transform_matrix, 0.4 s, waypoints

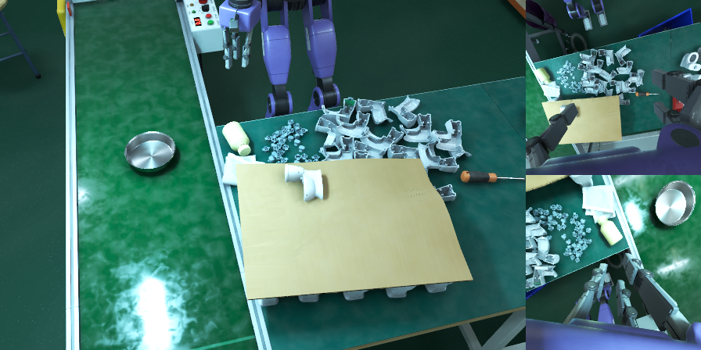R 429 -333 266, 9 -7 -99, -58 -81 0, 25. L 558 125 501, 0 0 -100, 0 100 0, 128. Camera 1582 -553 1185, -61 16 -78, 23 97 1
right matrix: 0.807 -0.584 0.085 0.429 -0.580 -0.812 -0.065 -0.333 0.107 0.003 -0.994 0.266; gripper: 0.025
left matrix: -1.000 0.001 -0.001 0.558 0.001 1.000 0.002 0.125 0.001 0.002 -1.000 0.501; gripper: 0.128

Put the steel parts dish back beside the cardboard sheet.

right matrix: 0.350 -0.929 0.123 0.433 -0.918 -0.366 -0.152 -0.402 0.187 -0.060 -0.981 0.291
left matrix: -1.000 0.001 -0.001 0.558 0.001 1.000 0.002 0.126 0.001 0.002 -1.000 0.501
